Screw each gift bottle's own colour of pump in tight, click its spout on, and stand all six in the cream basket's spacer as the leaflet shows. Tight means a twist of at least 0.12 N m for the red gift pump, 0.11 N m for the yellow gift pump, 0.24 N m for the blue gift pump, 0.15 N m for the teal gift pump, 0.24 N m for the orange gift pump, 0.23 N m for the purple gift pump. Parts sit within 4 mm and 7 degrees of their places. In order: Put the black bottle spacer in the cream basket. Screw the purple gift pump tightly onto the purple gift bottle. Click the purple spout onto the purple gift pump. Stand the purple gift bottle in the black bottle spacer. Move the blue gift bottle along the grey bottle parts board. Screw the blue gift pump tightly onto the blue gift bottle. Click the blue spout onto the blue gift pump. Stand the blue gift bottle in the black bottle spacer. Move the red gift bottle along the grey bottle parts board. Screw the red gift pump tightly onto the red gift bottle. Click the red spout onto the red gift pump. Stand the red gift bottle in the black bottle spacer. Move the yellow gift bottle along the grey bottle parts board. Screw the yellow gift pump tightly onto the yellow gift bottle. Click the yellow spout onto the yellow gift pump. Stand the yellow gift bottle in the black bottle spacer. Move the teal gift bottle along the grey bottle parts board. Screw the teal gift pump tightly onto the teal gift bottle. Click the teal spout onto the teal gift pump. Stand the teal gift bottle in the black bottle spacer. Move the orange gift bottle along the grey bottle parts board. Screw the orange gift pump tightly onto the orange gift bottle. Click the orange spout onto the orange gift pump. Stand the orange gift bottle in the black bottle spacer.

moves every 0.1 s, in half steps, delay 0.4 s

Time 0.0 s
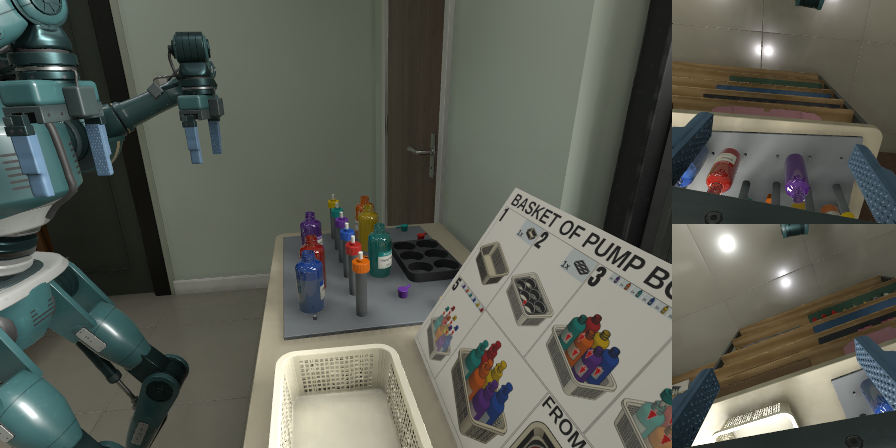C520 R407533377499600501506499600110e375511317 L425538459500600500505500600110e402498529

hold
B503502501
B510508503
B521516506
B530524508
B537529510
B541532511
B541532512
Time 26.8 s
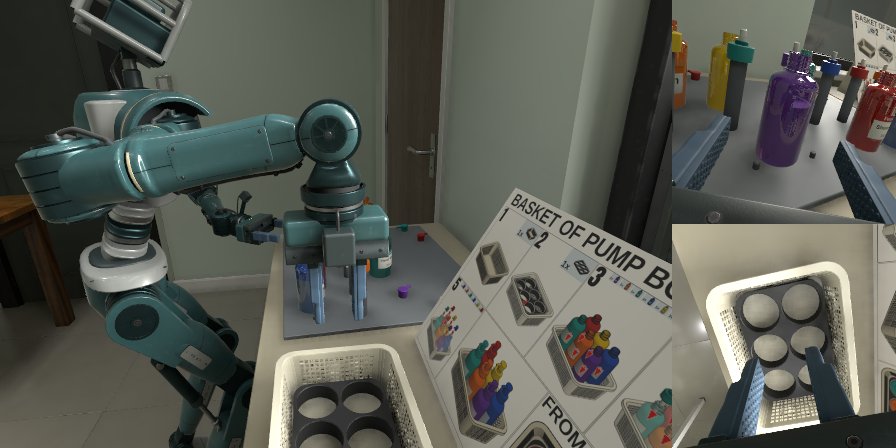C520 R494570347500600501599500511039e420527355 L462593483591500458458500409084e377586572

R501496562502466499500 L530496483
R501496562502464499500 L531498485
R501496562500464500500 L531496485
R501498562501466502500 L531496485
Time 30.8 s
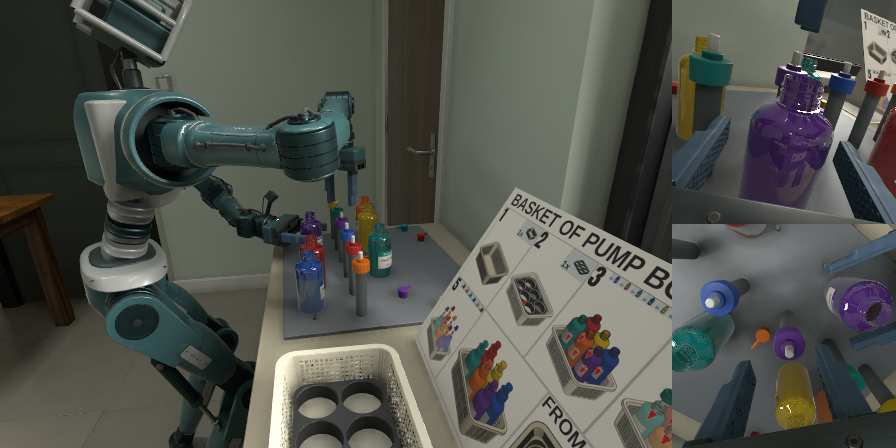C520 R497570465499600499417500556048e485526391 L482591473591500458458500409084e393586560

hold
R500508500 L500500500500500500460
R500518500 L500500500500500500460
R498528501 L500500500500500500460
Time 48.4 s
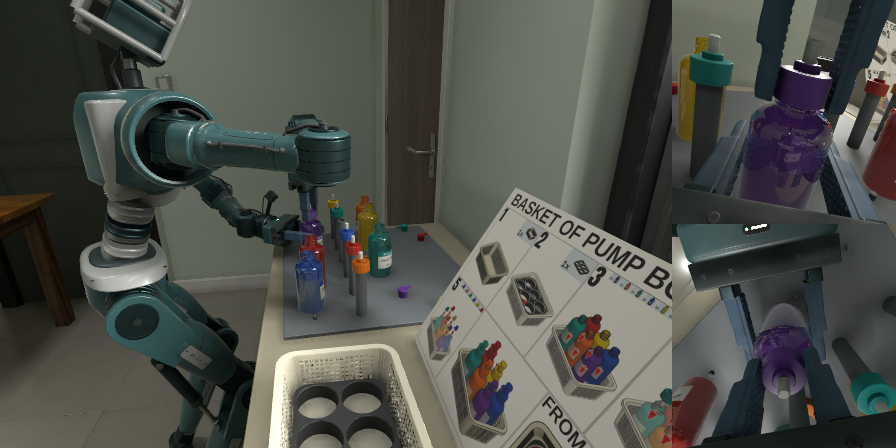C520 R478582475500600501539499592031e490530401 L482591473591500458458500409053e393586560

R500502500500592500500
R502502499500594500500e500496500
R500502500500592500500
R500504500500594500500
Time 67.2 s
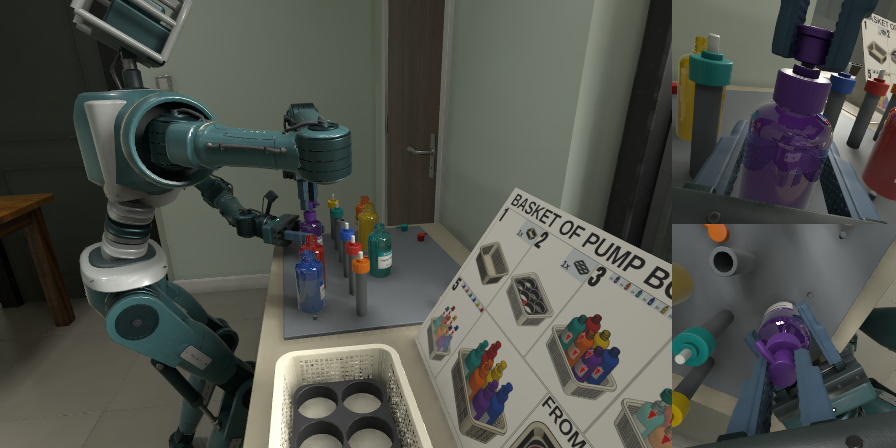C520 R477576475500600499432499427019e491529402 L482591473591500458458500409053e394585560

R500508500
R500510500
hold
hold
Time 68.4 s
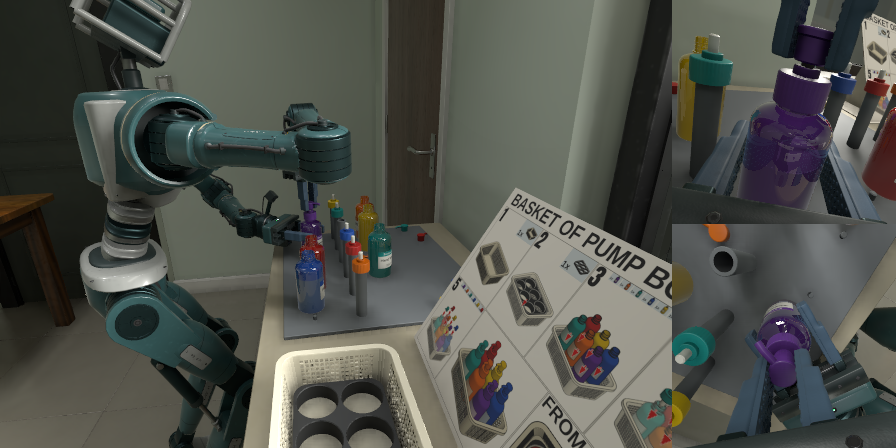C520 R477576475501600499432500427019e491530402 L481591473591500458458500409053e394585560

hold
hold
hold
hold
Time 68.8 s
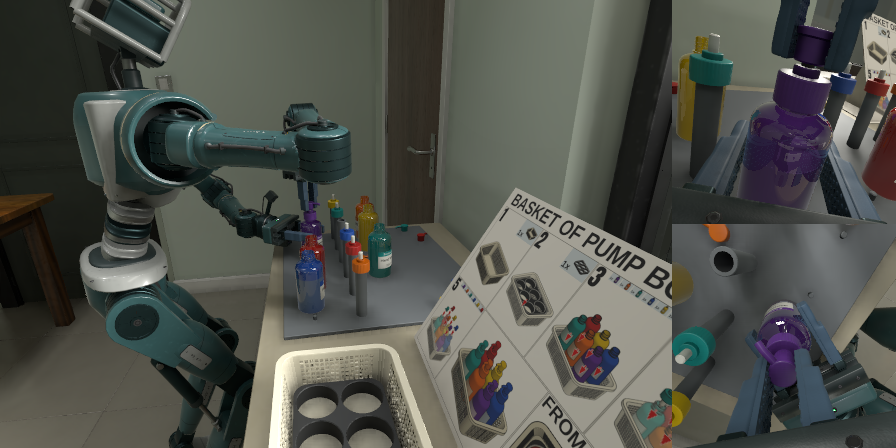C520 R477576475501600499432500427019e491530402 L482591473591500458458500409053e394585560

hold
R500514500
R500510500
R500508500
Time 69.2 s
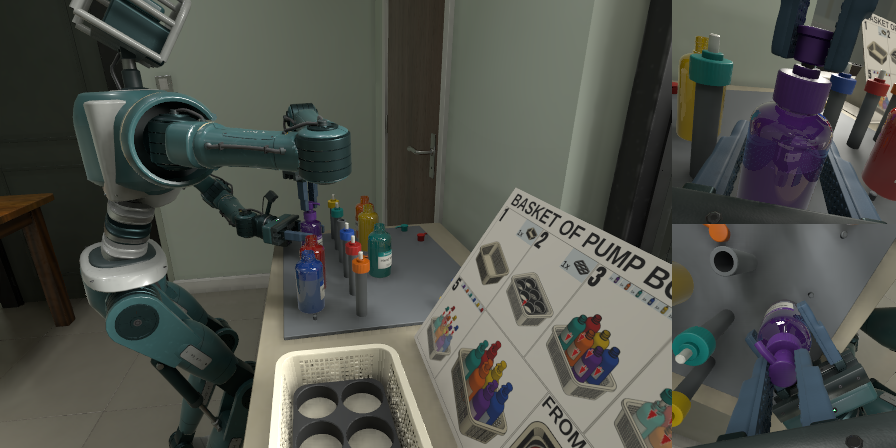C520 R477576475501600499432500427019e491530402 L482591473591500458458499409053e394585560

R500504500
R500500500
R500498500
R500496500
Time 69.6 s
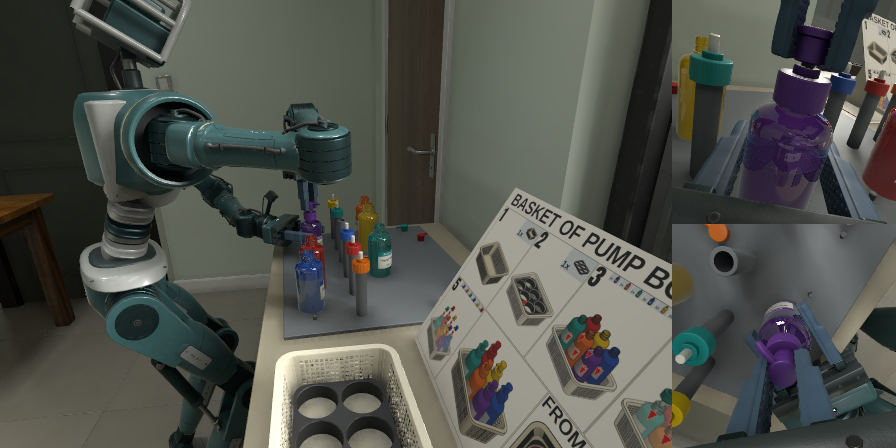C520 R477576475501600499432500427019e491530402 L482591473591500458458500409053e394585560

R500494500
hold
R500496500
hold
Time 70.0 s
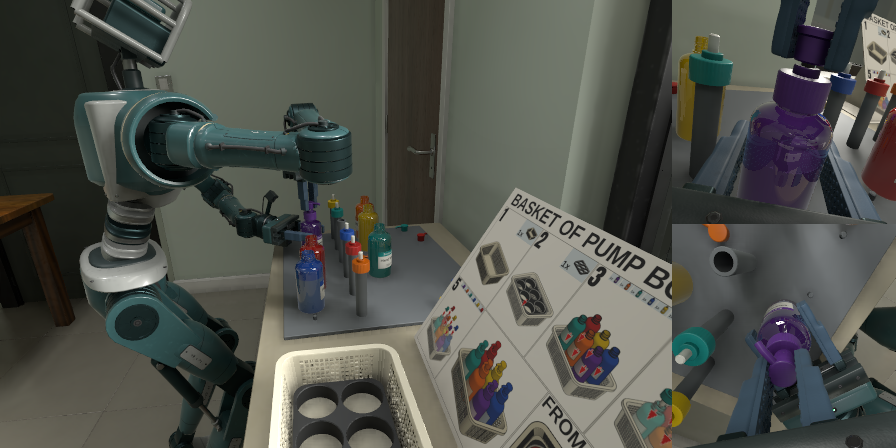C520 R477576475500600499432499427019e491530402 L481591473591500458458499409053e394585560

hold
R500500500
R498502501501500502525
hold
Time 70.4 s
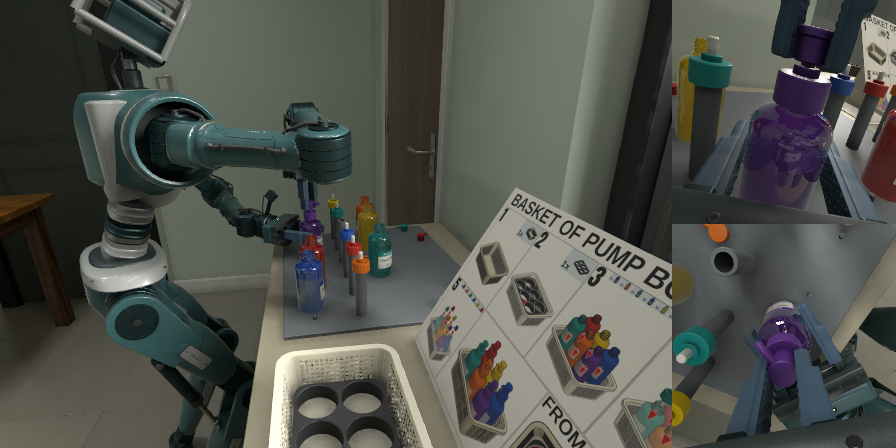C520 R477575475500600499432499427019e491529402 L482591473591500458458499409053e394585560

hold
hold
hold
hold
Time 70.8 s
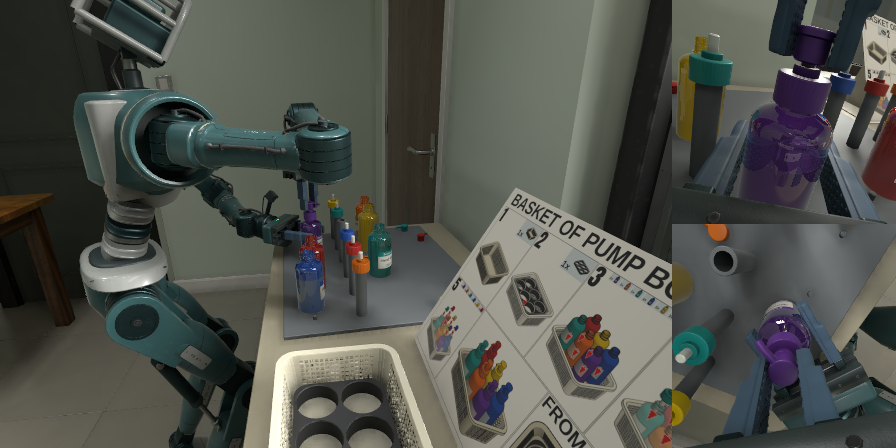C520 R477575475500600499432499427026e491530402 L481591473591500458458500409053e394585560

hold
R502502499500494500500
R501504497500488500500
R501506497500482500500
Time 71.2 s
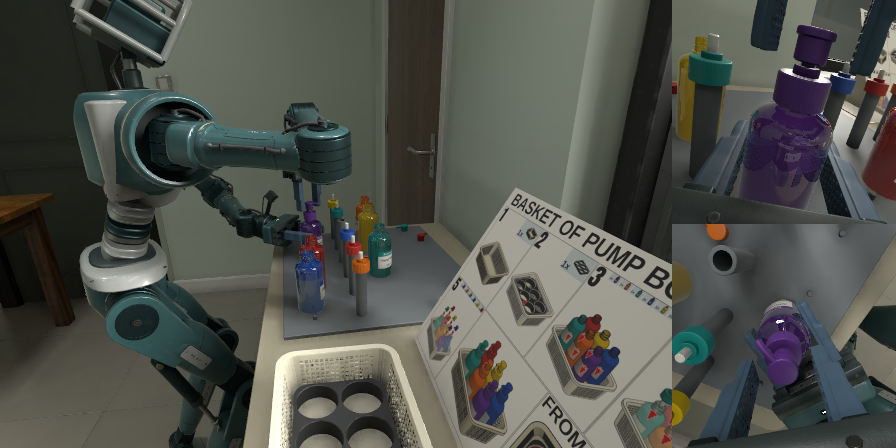C520 R476575475500600499432499427044e491530402 L481591473591500458458500409053e394585560

R502508499500476500500
R502510499500472500500
R500512500500470500500e499496498
R500510500500468500500
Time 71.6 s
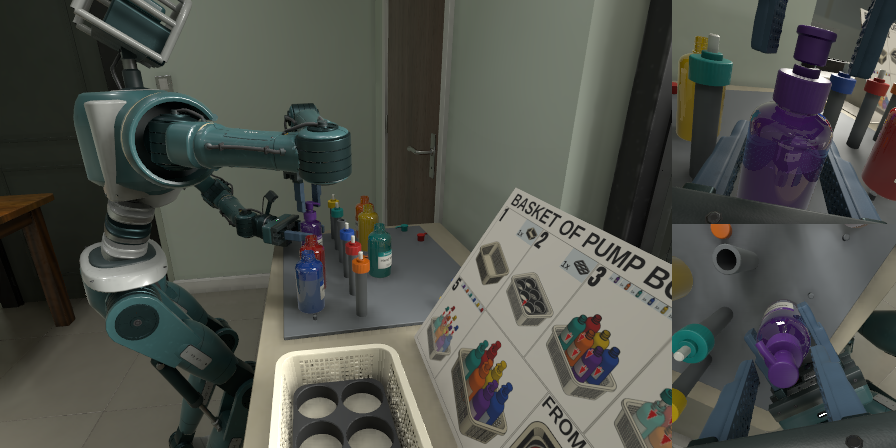C520 R477576475500600499436499423044e490530401 L481591473591500458458500409053e394585560

R501510502500468500500
R500512500500468500500
R500510500500470500500
R500508500500472500500
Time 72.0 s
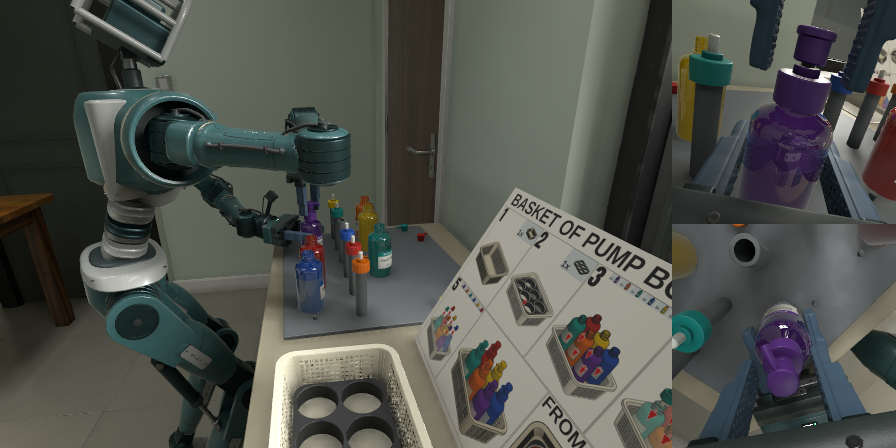C520 R477578475500600499454499411044e490530401 L482591473591500458458500409053e394585560

R500508500500474500500
R500508500502476499500
R500508500502480499500
R500506500500486500500
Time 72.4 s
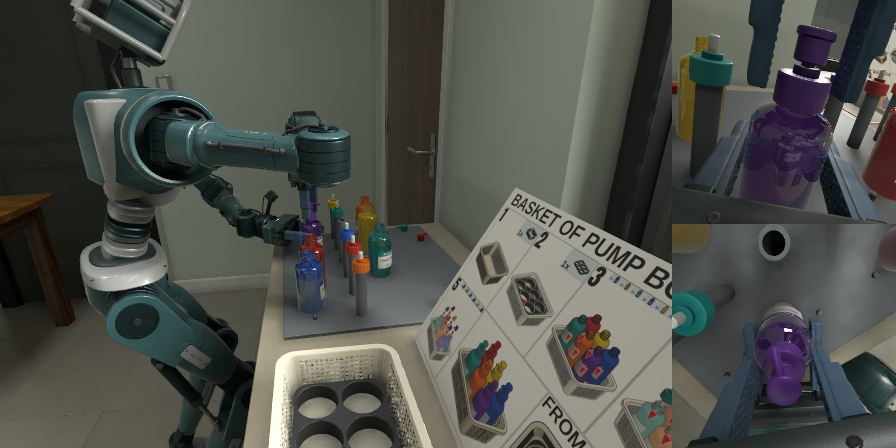C520 R477580475500600499475499403044e490531401 L482591473591500458458500409053e394585560

R500504500500490500500
hold
hold
hold
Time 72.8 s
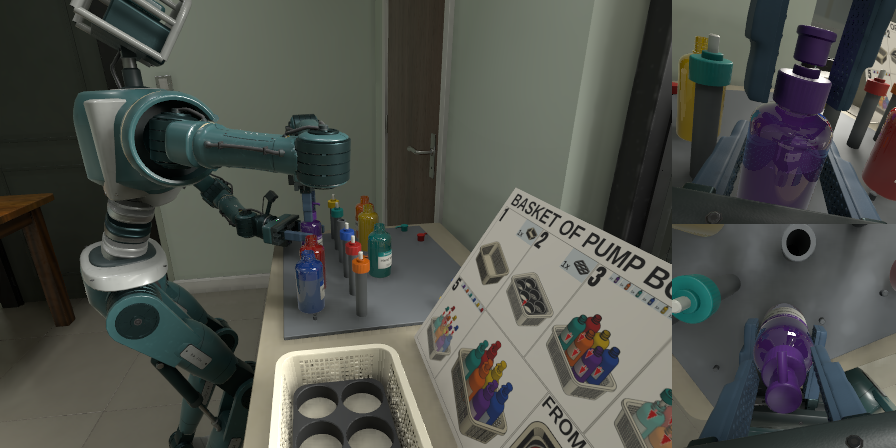C520 R477582475500600500490500400044e490531401 L482591473591500458458500409053e394585560

R500500500500500500460
R500500500500500500460
R500500500500500500461
hold
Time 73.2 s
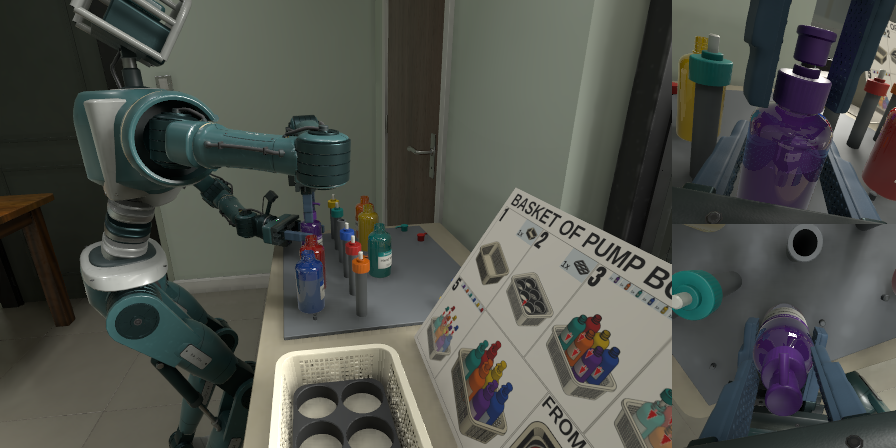C520 R477582475500600500495500400044e490532401 L482591473591500458458500409053e394585560

hold
hold
L500500500500500500527
hold
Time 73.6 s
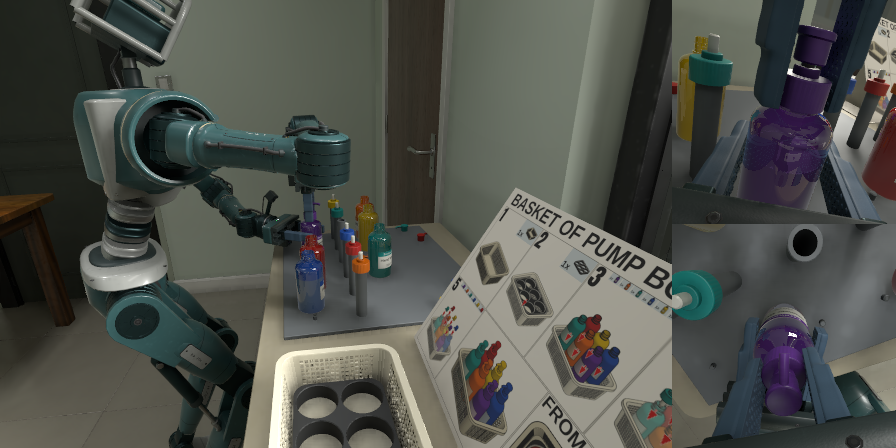C520 R477582475500600500495500400031e490532401 L482591473591500458458500409053e394585560

hold
hold
hold
hold
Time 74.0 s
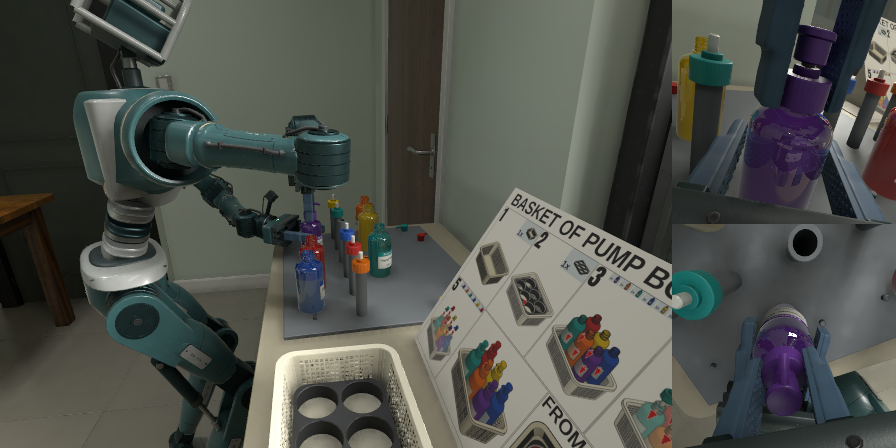C520 R477582475500600500495500400031e490532401 L482591473591500458458500409062e394585560

R500490500
R500472500
R501450502500502500500
R500432500500504500500
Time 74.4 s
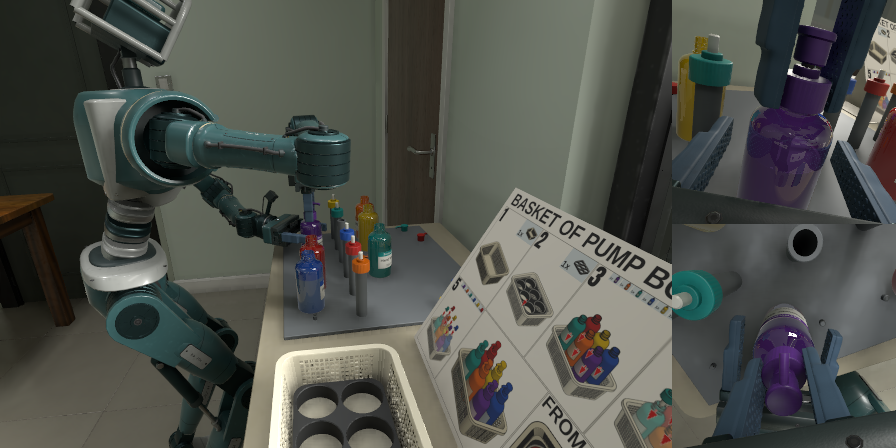C520 R477582475500600500495500400031e490532401 L482591473591500458458500409080e394585560

R502420499500510500500
R503412496500518500500
R502408495500526500500
R501408493498530501500e501454506
